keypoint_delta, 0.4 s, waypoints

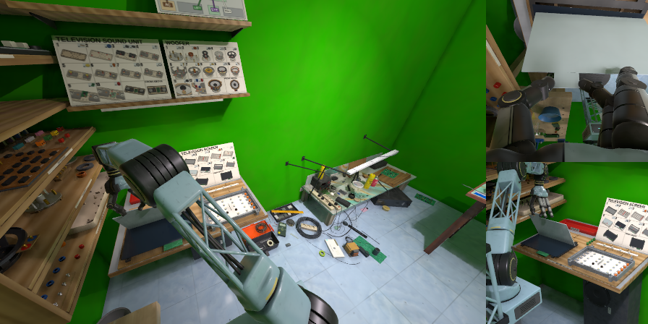R -524 596 527, 14 97 -22, 91 -3 41, 44, tips 0 -35 175, 30 103 174, 0 32 177, -30 103 174. Base. Camera 838, 0 54 84, 100 0 0

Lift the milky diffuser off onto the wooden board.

R557598346472504601446505588t500519495i500506496m500472490r500506496 B500500500
